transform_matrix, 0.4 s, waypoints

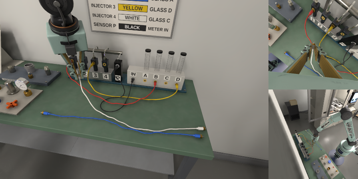R 685 -338 146, 27 15 -95, 52 -85 1, 12. Base. Camera 160 -681 508, 78 11 -61, 16 -99 3
matrix: 0.808 0.521 0.275 0.685 0.499 -0.853 0.151 -0.338 0.313 0.015 -0.950 0.146; gripper: 0.012
base: 0.000 0.000 0.000

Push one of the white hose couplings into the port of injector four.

matrix: 0.949 0.069 0.308 0.763 0.068 -0.998 0.016 -0.409 0.308 0.005 -0.951 0.150; gripper: 0.000
